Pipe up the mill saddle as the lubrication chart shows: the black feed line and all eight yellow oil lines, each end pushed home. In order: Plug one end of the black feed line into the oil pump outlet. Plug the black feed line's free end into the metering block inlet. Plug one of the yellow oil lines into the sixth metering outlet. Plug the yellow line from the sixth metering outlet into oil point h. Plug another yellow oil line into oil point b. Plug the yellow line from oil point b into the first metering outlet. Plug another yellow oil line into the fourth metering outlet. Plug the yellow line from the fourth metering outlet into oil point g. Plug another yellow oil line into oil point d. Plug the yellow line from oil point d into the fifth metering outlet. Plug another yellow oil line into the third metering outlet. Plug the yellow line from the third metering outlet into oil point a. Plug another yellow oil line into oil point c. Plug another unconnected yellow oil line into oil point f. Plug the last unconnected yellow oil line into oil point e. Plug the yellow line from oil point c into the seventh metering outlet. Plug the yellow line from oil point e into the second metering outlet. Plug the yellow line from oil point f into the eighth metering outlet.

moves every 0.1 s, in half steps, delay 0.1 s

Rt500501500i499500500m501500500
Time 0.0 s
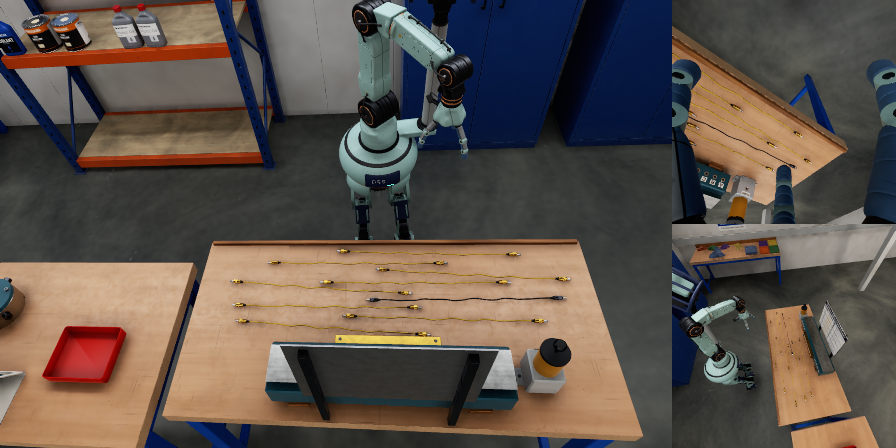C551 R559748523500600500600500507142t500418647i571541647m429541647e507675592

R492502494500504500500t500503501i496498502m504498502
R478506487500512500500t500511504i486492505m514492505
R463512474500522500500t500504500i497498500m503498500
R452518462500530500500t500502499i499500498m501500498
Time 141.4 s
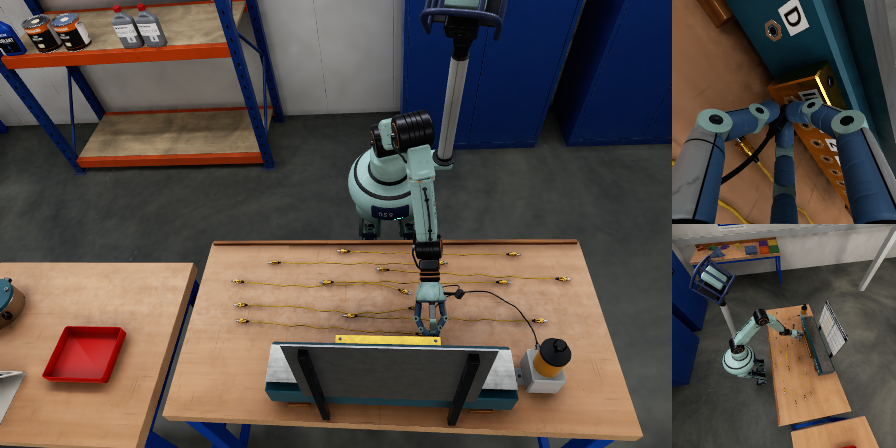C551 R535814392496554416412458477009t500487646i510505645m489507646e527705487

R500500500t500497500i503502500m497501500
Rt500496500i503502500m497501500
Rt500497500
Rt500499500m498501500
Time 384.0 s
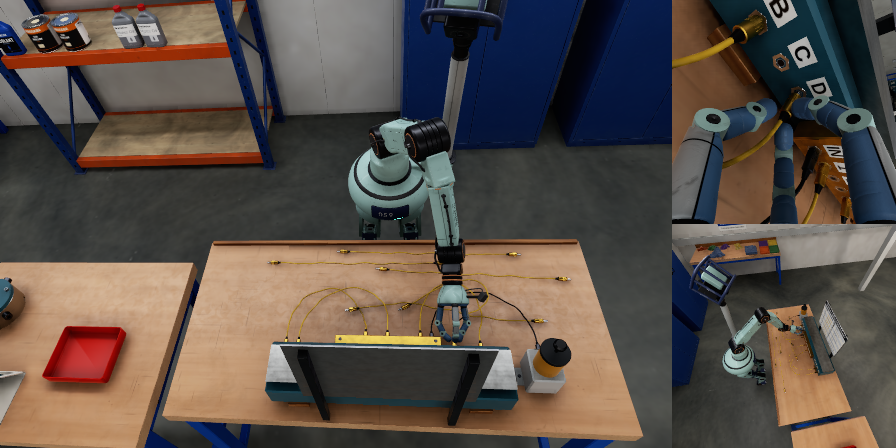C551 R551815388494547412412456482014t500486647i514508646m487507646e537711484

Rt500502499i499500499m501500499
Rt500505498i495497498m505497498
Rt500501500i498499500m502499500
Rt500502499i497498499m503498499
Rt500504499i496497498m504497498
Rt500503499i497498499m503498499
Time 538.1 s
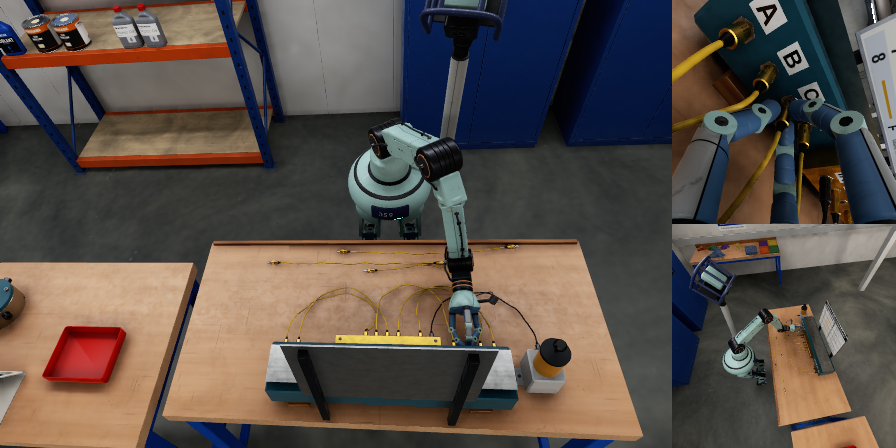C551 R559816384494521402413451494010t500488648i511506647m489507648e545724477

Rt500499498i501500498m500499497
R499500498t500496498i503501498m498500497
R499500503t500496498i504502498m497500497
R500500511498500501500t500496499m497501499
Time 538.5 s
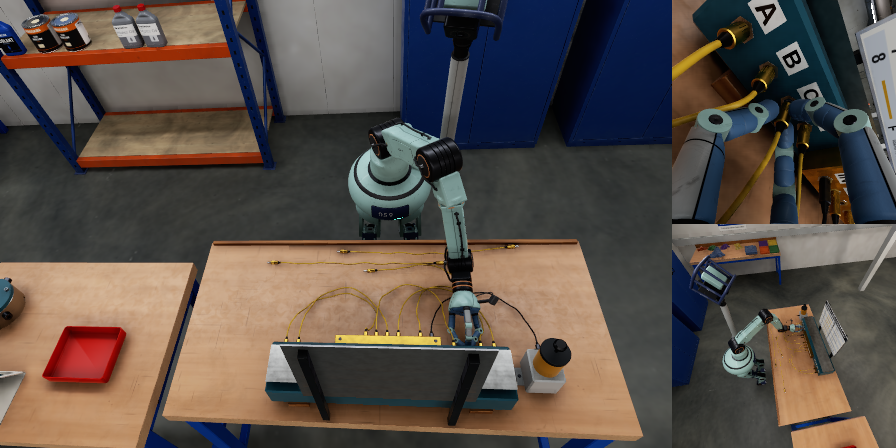C551 R559816384494521403413451494012t500486646i513507646m488507646e545724478

R499498520496500499500i502502501
R499500522494500500500t500498500m498501501
R501500521494500500500m499501501
R500502513t500500501
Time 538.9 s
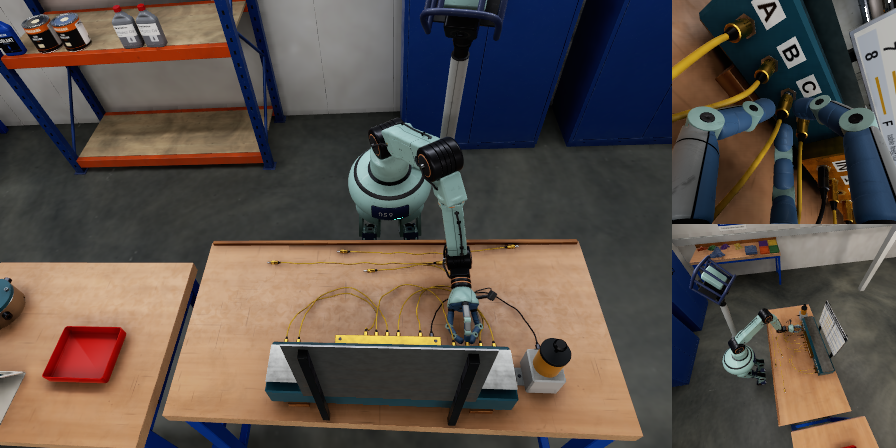C551 R559816388494518402413451496019t500482645i515509646m485508646e545724478

hold
R500500500
hold
Rt500504500i496498500m503498500
R503500501
R504500505t500505500i496498500m504498500
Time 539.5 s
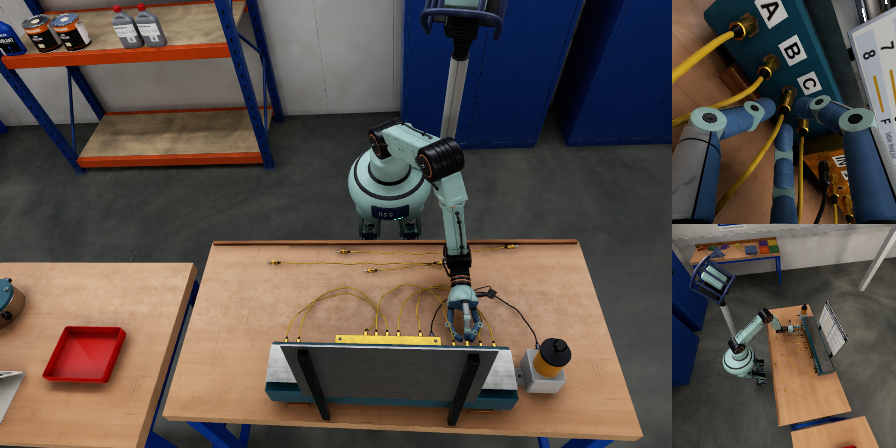C551 R559816389494517402413451496018t500483646i515509646m485508646e546724478

Rt500504500i496497500m504498500
Rt500501499i498499499m502500499
Rt500504498i494496497m506497497
Rt500501500i499499500m501499500
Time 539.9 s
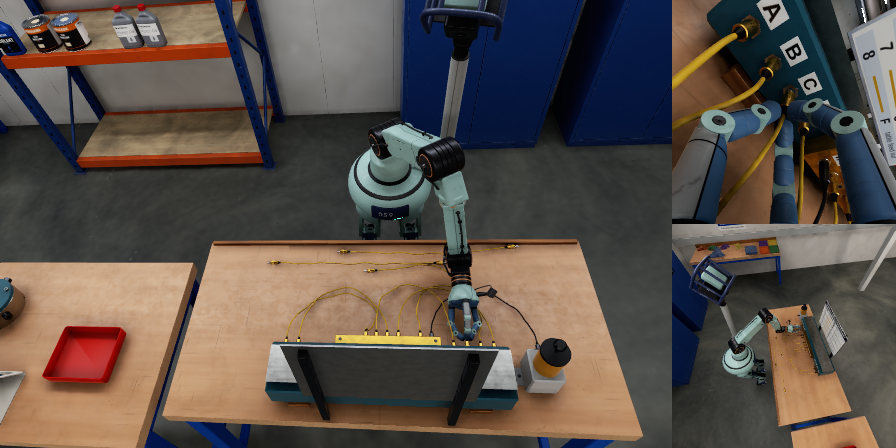C551 R560816389494517402413451496007t500488646i510506646m490506646e546724478

Rt500504499i496497498m504497498
Rt500505498i495497497m506496497
Ri494497497
R499500496
R499500492
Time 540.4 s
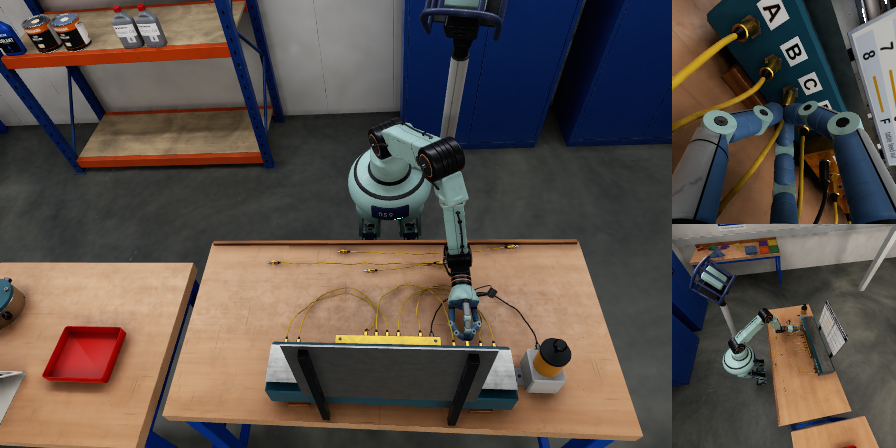C551 R560816389494517402413451496001t500491645i506504644m492505645e546724478

R499498492
R498498490
R498498488
R499500485
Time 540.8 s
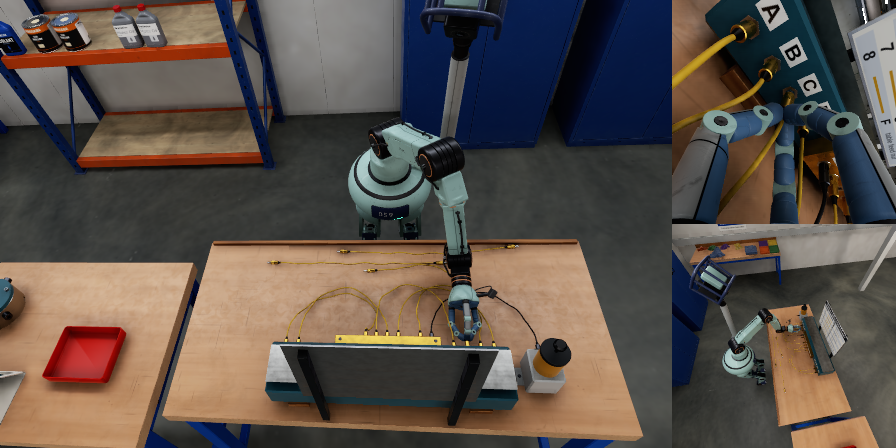C551 R560816389494518402413451496000t500491645i506503644m493505645e546724478

R498500484
R498500484
R498500482
R497500480
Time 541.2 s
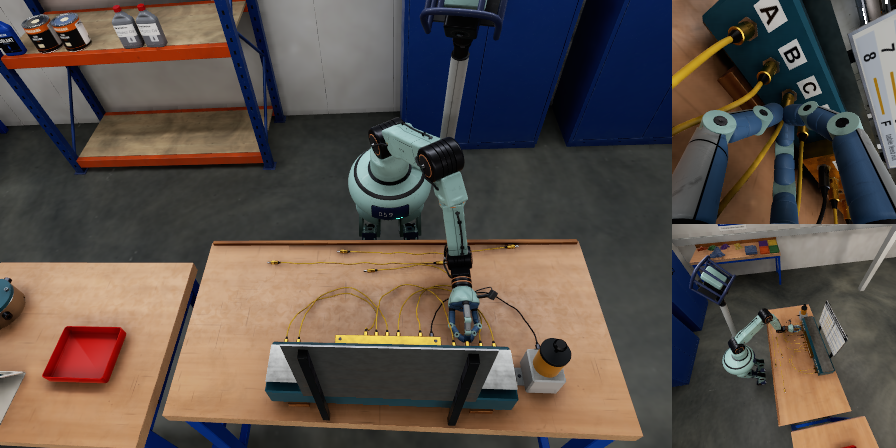C551 R560816388494518402413451496000t500491645i506503644m493505645e546724478

R496500482
R495500481
R498500477
R500500477t500503499i498498499m503497498
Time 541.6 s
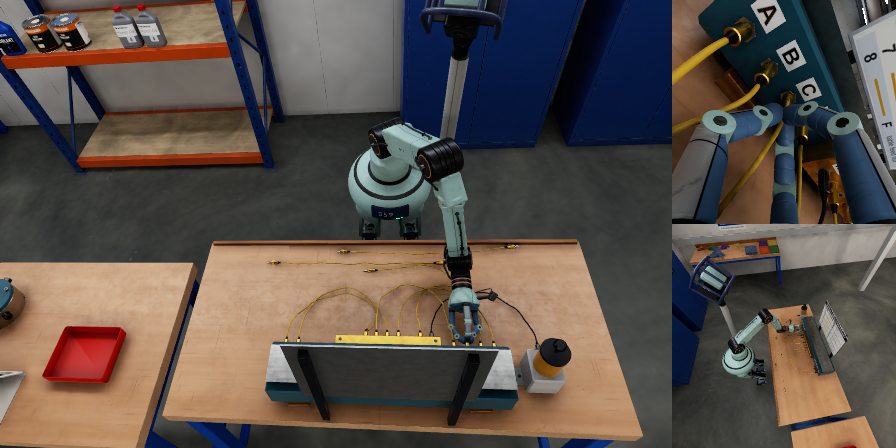C551 R559816386495518402413451496000t500491645i505503643m493505644e546725477

R500500477i498499500m503498499
hold
R498500477
hold
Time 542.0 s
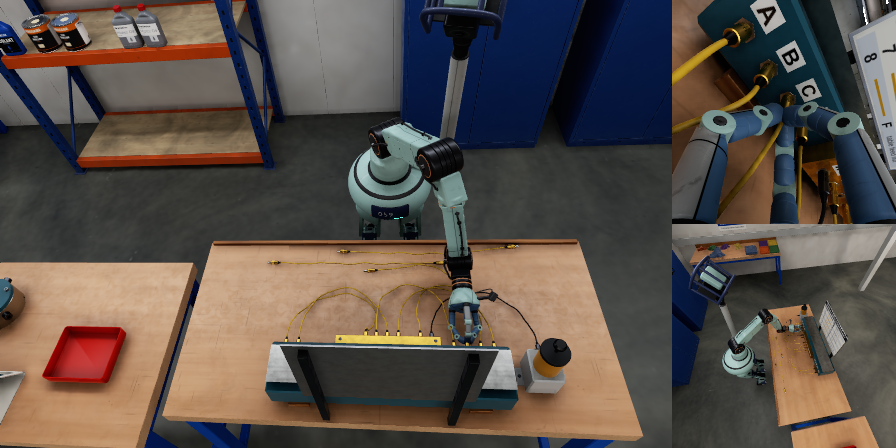C551 R560815386494518402413450496000t500491645i505503643m492505644e546725477

hold
R498502488
R499502498
R499500504
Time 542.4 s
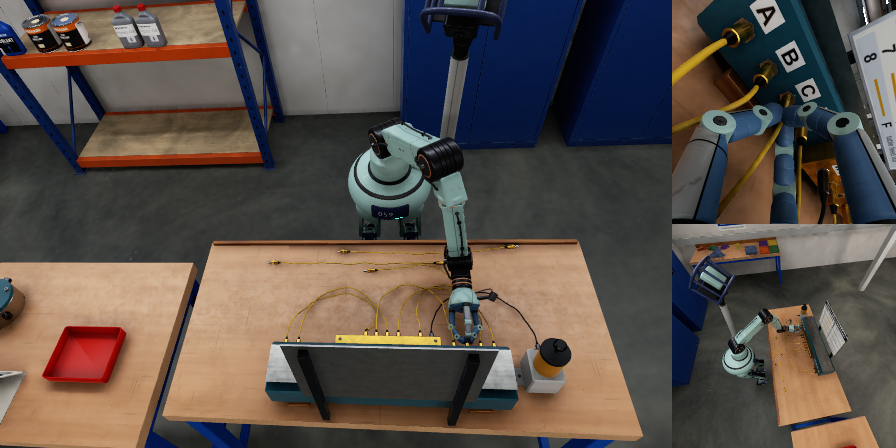C551 R559815386494518402413451496000t500491645i505503643m492505644e546725477

R499500504t500504498i497498499m505497497
R501502504
R501502504
Rt500503499i500500501m503498498
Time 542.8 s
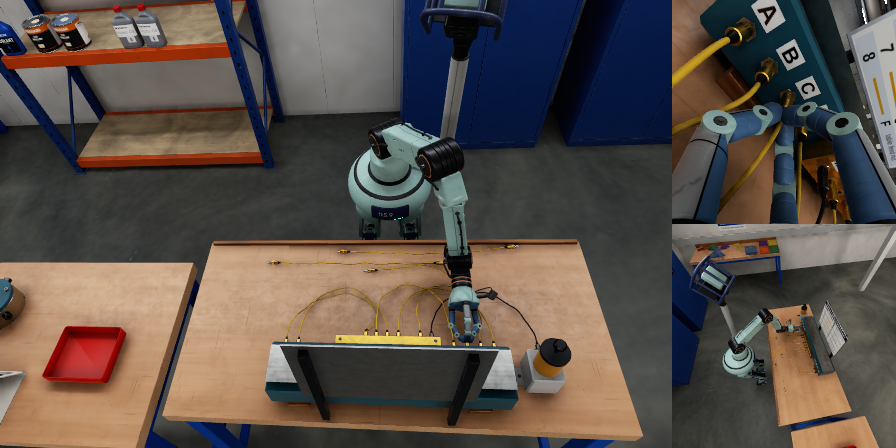C551 R560815388494517402413451496000t500490645i505503643m492504645e546724478

Rt500502499m502499499
Rm503498499
Rt500501500i501500501m502499500
Rm502498499
Rt500499500i503501501m500500499
Rt500495500i506504502m496502500
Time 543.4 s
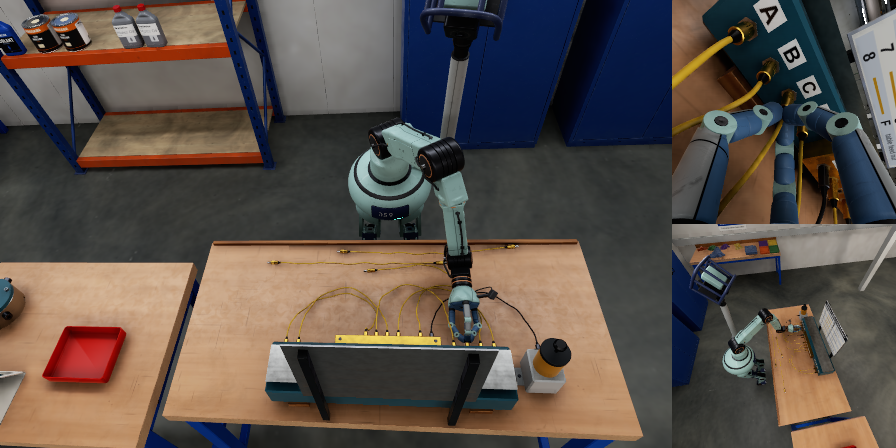C551 R560816388494517402413451496001t500490646i506503644m492505646e546724478

Rt500493501i509505502m494503501
Rt500494501m494503501
hold
hold
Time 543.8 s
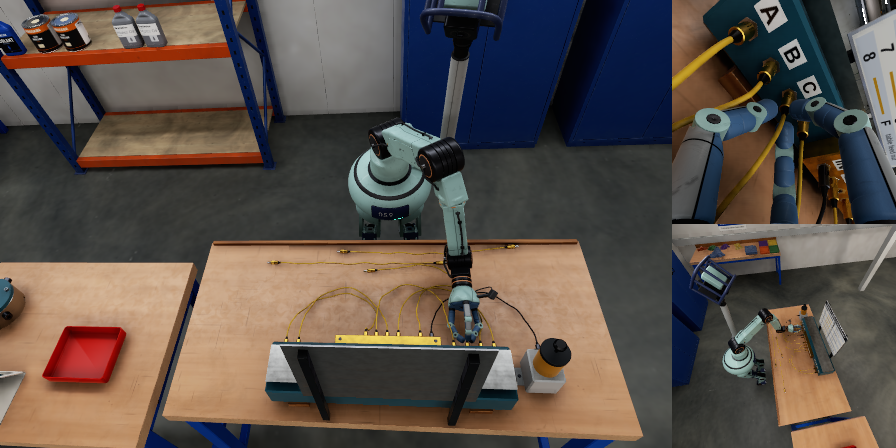C551 R560816388494517402413451496015t500484647i513508646m487508647e546724478

Rm499500500
R501498502
R500488513
R503476525
R505460526
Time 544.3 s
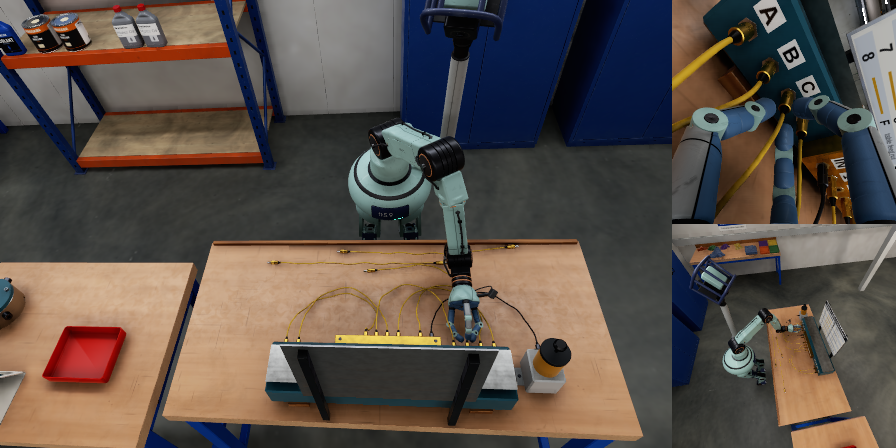C551 R560815389494518402413451496018t500483647i515508647m485509647e546723479

R506446521
R503436520
R500432523
R492456524502506499500
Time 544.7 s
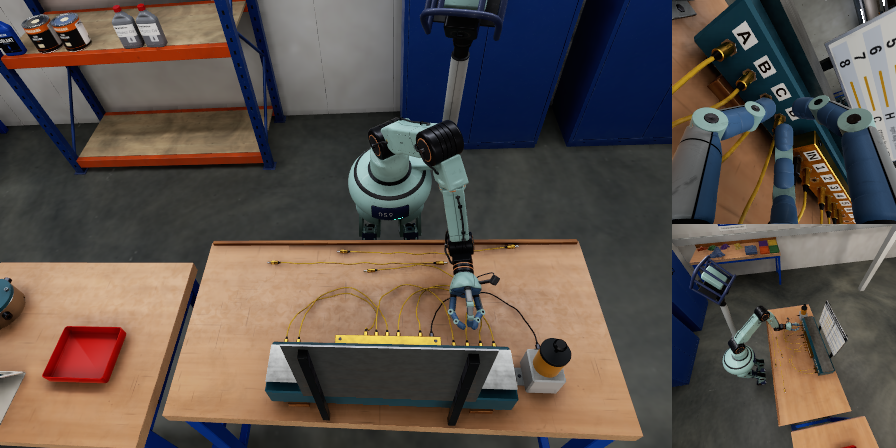C551 R561803394494517402413451496018t500483647i515509647m485509647e545713485

R482484521506514498500
R472496527509524497500
R462496537513532495500t500499500
R462498542514532493500
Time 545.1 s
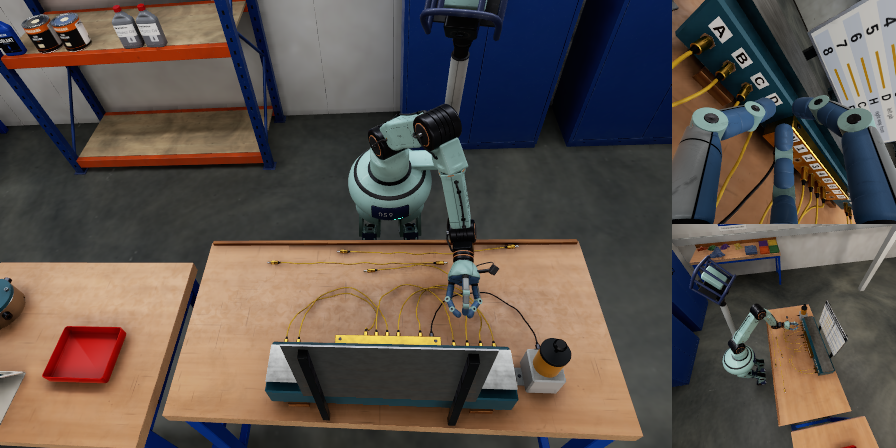C551 R557798400485521404412452503018t500483647i515508647m485509647e544706491

R461498540512534493500
R461496540513534495500
R461494540515534495500i501501500
R461498540515534495500
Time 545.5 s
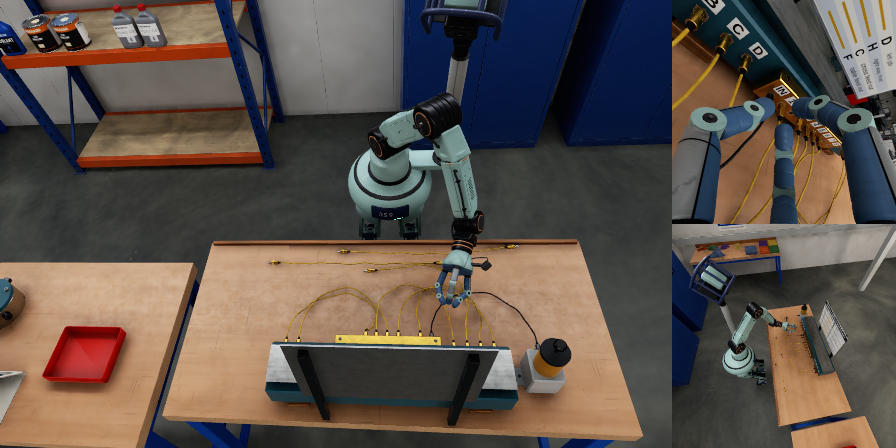C551 R547797409464532412413455520019t500482647i515508647m485509647e544701497

R459500540515534495500
R457500539515534495500
R457502539512534493500
R458510541510536492500
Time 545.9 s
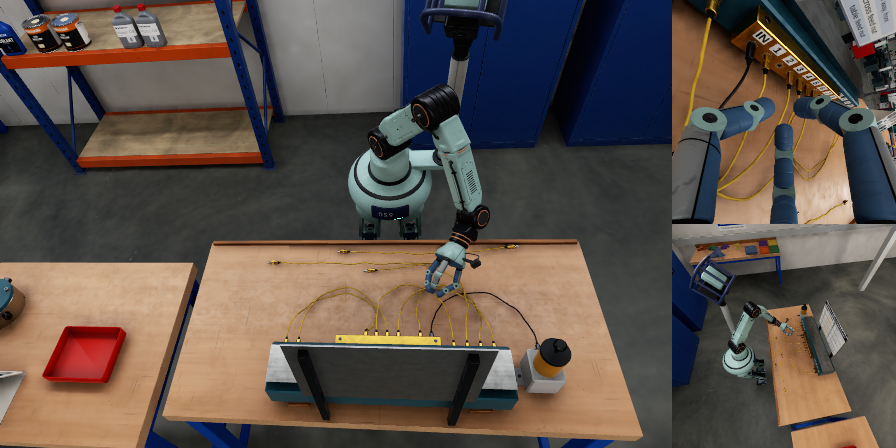C551 R538797419446543428418456536020t500482647i516509647m485509647e543697501

R458516547507536491500
R457522552507536491500
R456528554505536492500
R455530553505536492500
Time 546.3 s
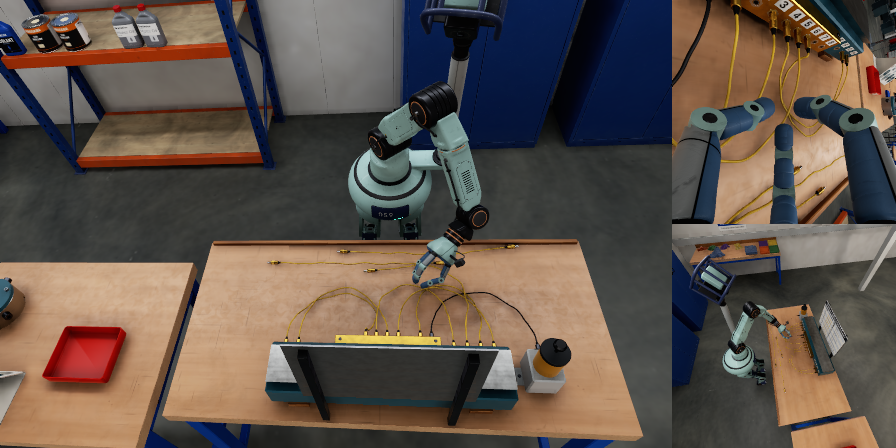C551 R528800430432551446426458553020t500482647i516509647m485509647e542696501

R453530553505536492500
R454532555505536492500
R453534558505536492500
R452532556505534490500
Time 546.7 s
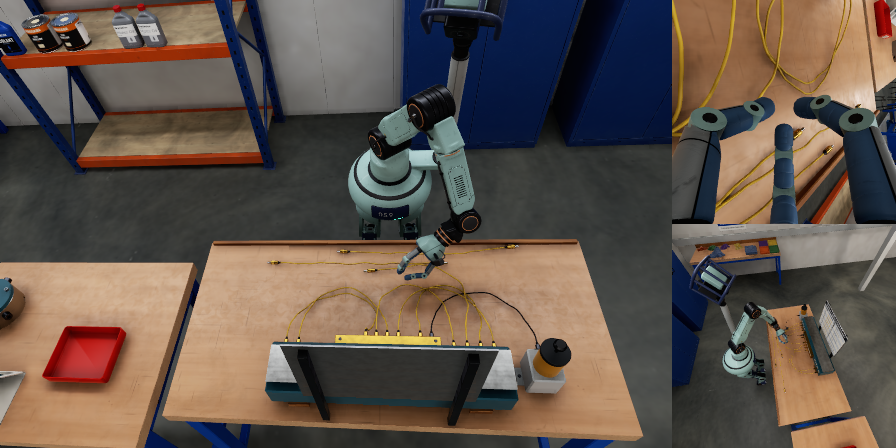C551 R518807442425557467440461570020t500482647i516509647m485509647e540697499

R455528553505534490500
R459526545504532492500
R469524531502524495500
R477522519503514497500
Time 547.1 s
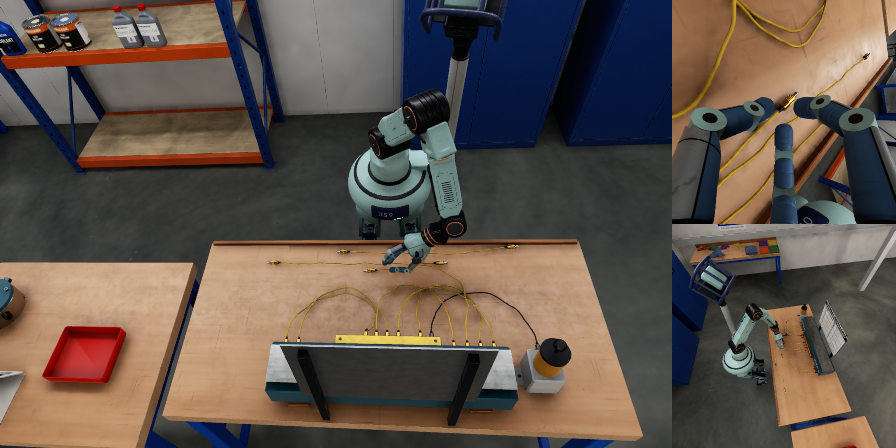C551 R508814454423563488456462582020t500482647i516509647m485509647e536698497

R482518509501506497500
R491510503
hold
R500500500
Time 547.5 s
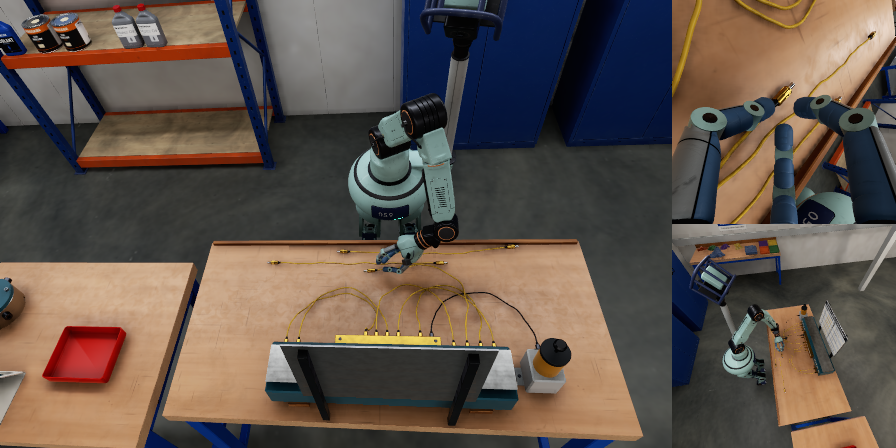C551 R504818457424564494461462584020t500482647i516509647m485509647e535699495

hold
R496502499
R481504501502502499500
R465506502501502497500
R454516502
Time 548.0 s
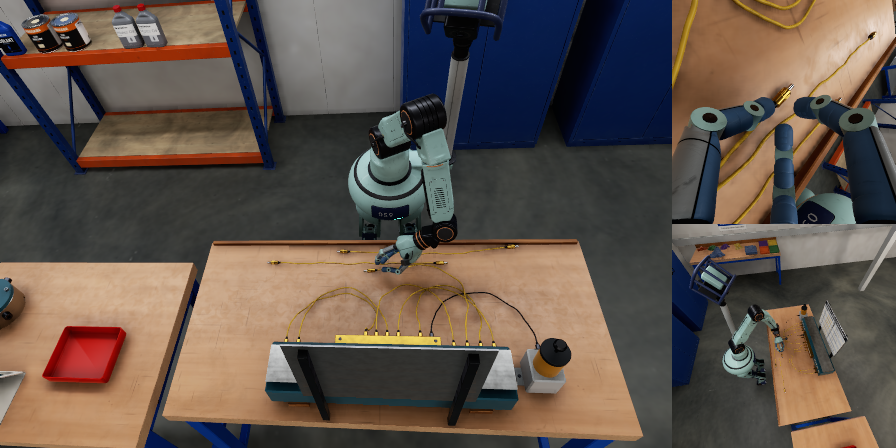C551 R503818457424564495462462584020t500482647i516509647m485509647e534699494

R451524501
R470526500
R492522501
R501516502
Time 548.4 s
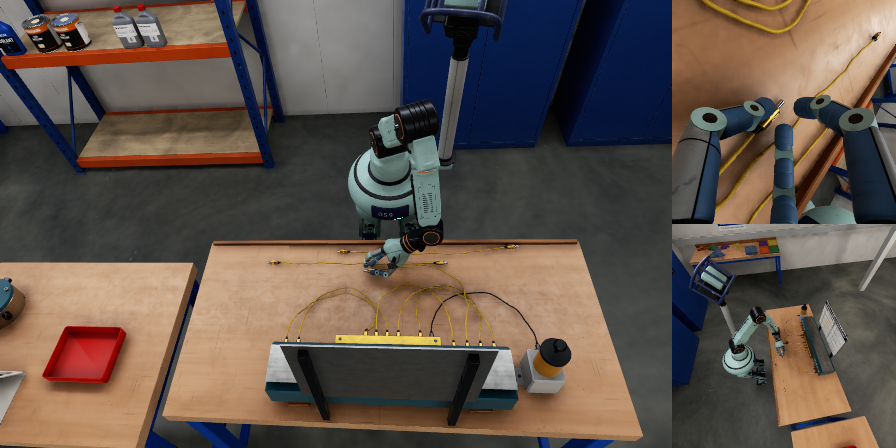C551 R494823457424565495462462584020t500482647i516509647m485509647e530701491

R502510499
R501506496500498500500
R502502493500494500500
R501500491499490498500
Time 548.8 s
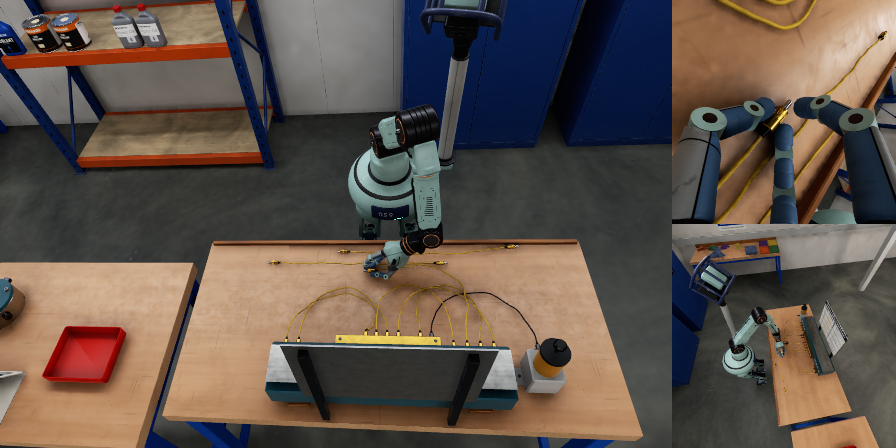C551 R494825457424565494461462584020t500482647i516509647m485509647e530703489

R500500489499488498500
R500502489500490500500
R502502489500490500500
R501500491
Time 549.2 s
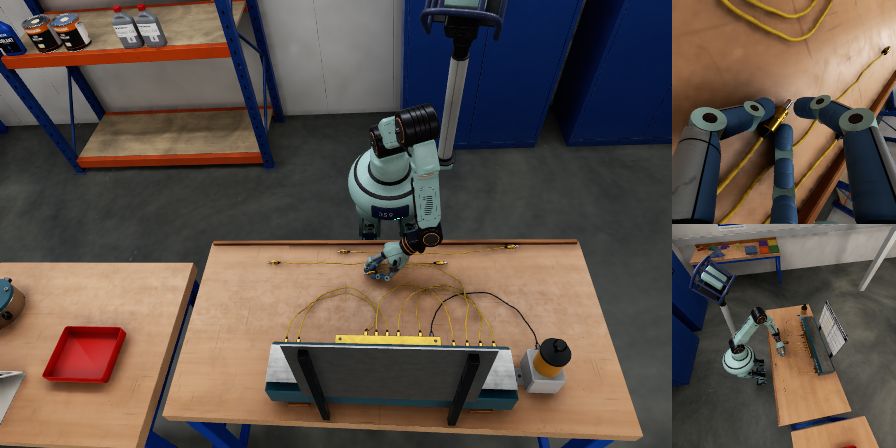C551 R494826455425566489455462581020t500483646i516509647m485509647e530703490

R500498494500496500500
Rt500498500
Rt500499500
hold
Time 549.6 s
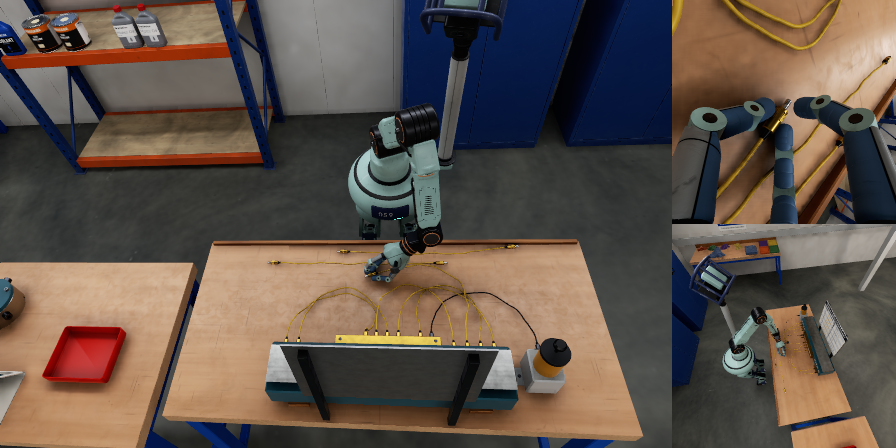C551 R494825453426566486452462579020t500481646i516509647m485509647e530703490

hold
R501504504500494500500
R504508505500490500500t500505500i496497500m504498500
hold
Rt500499500i498499499m502499499
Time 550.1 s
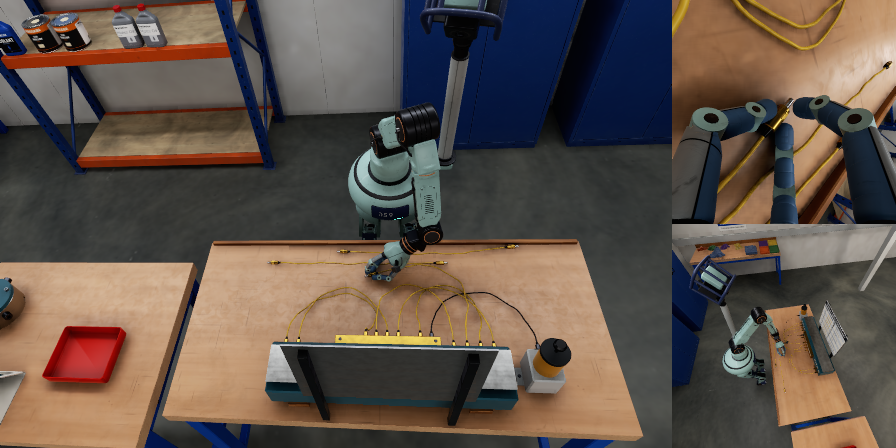C551 R495826454426565483448462577015t500486646i514508647m487508647e530702490

Rt500501499i495497497m505496497
hold
Rt500502499
hold
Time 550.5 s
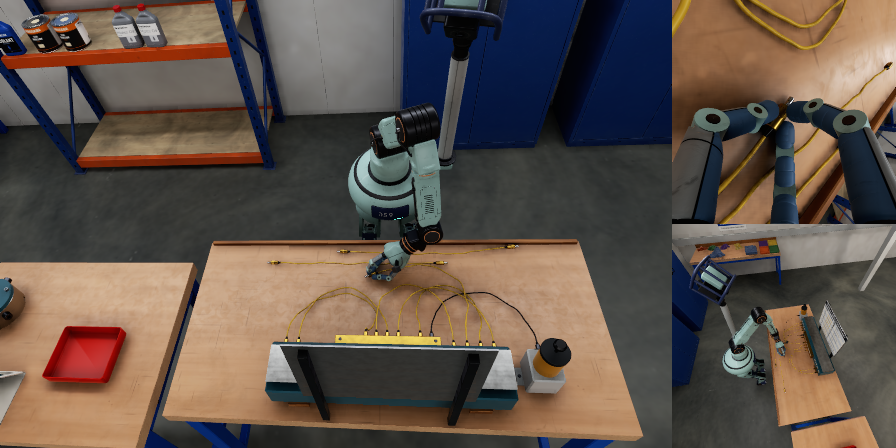C551 R495826454426565483448462577010t500486645i510505644m489508646e531703490

hold
R501502502t500502500m503496498
R501502502500498500500
hold
